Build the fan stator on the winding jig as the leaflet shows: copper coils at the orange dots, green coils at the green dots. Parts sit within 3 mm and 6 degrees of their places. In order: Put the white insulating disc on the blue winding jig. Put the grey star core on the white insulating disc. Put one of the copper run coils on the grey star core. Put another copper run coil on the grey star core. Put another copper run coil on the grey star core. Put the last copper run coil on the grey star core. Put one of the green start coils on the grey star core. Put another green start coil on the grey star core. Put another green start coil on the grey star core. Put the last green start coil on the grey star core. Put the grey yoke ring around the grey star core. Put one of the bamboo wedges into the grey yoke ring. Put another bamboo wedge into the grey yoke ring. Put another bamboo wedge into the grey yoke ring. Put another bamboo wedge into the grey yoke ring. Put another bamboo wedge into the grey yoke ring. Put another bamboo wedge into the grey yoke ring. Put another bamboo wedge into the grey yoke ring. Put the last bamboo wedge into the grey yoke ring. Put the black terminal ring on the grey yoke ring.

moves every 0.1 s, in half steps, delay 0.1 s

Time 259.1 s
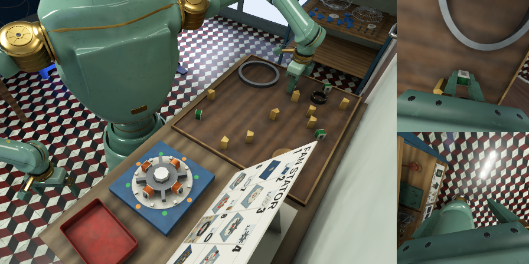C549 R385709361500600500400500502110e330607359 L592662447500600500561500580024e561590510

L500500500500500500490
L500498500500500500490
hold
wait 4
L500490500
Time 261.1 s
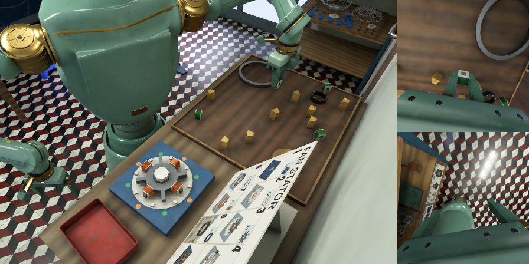C549 R385709361500600500400500502110e329607359 L567645430501600500573499569023e565592503

L415498449500518502500
L415498445500518500500e533536420
L411500441500516500500e532536402
L409500441500516500500
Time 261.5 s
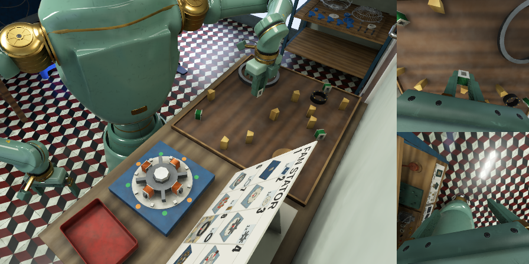C549 R385709361500600500400500502110e330607359 L549645418501600500581499559023e572599486

L409500443500516502500
L411498445500516502500
L413498447500516502500
L415500445500518500500
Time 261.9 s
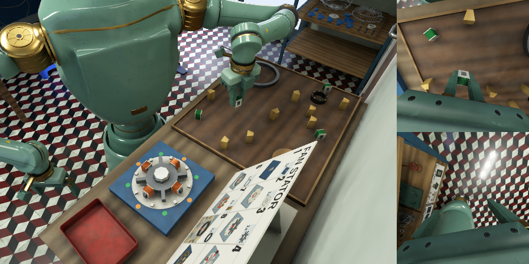C549 R385709361500600500400500502110e330607359 L530645406501600501587499549023e575605461

L419504441498516500500
L415504439498516502500
L411502443498516502500
L411500443500516502500
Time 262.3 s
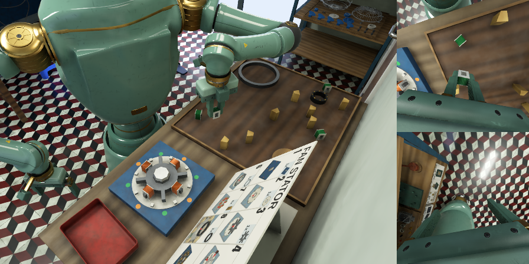C549 R385709361500600500400500502110e330607359 L512646394501600501593499538023e569606435

L413498443500516502500
L415498443498518502500e437508406
L417500443498516502500e433512416
L421502445498516502500e432510426
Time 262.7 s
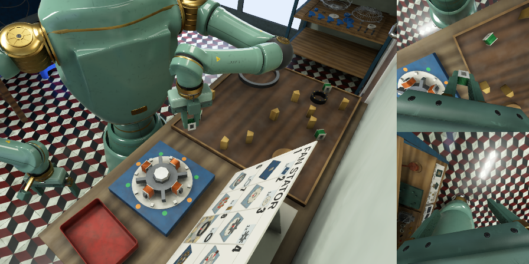C549 R385709361500600500400500502110e330607359 L494646381501600501596499526023e556607414

L425500450498514500500e433506436
L432500456498512502500e439508447
L440504461498512502500e444512457
L458520472
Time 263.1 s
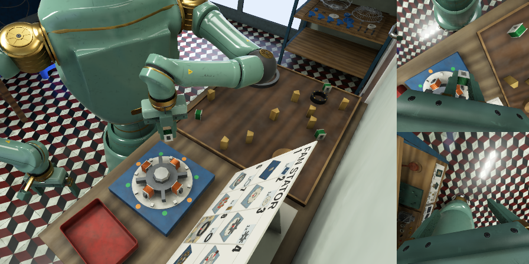C549 R385710361500600500400500502110e330607359 L479646372501600500599499517023e542608402

L473534484500504502500
L490540495500502502500
L500536498
L504526494
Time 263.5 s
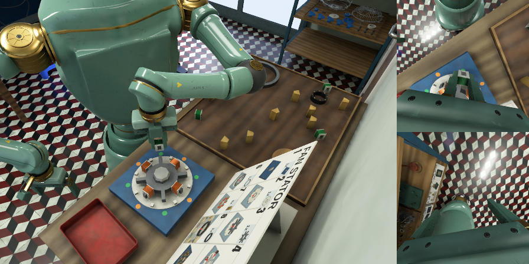C549 R385709361500600500400500502110e330607359 L476654369501600500599499515023e539615401

L505518488
L503512488
L501508490
L500502494
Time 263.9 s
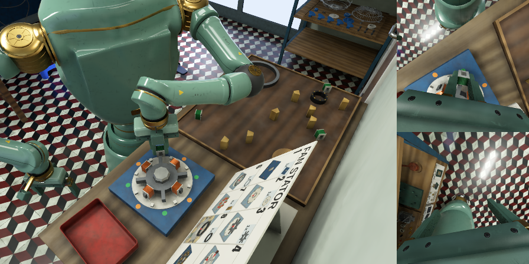C549 R385709361500600500400500502110e330607359 L476657367500600500599499515023e538618401

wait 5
L500500502
hold
L498500500
hold
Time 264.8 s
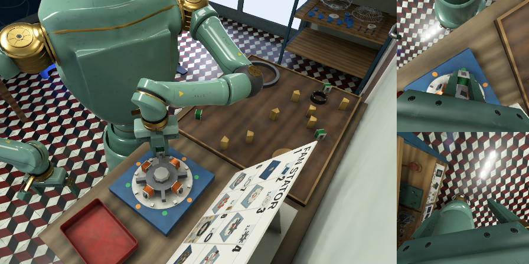C549 R385709361500600500400500502110e330607359 L476657367500600500599500515023e538618401

L498502498
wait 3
L500500500
hold
L500500498
hold
